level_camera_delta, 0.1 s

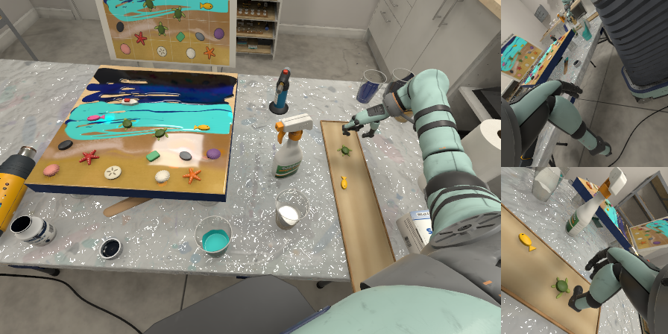R 336 532 480, -3 100 0, -100 -3 7, 22, tips 14 16 90, 14 63 92, 5 36 62. L -563 509 -91, 6 100 -5, -66 0 -75, 81, tips 13 16 100, 18 -95 101, 3 -95 102. Base. Head -25 50. Camera 610, 4 83 56, 100 -5 0

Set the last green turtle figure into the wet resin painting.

R499536497500491497500m500500500 L500500500t500500500i500500500 B500500500 E501500
